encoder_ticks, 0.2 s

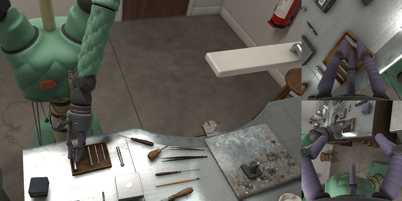R joints 37 -25 30 129 69 48 62, 390 -228 230, 65 58 -49, 50 -81 -29, 102. L joints -11 8 65 77 57 -10 100, 589 16 37, 59 -25 -77, -42 -91 -3, 23. Torso joints 280. Camera 1108 7 873, -61 29 -74, 31 95 11
2466,1758,2391,3521,2836,2594,2755,102,1919,2137,2793,2921,2701,1935,3184,23,280

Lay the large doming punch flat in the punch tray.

2467,1758,2391,3521,2836,2594,2755,102,1919,2129,2710,3007,2736,1919,3126,27,280
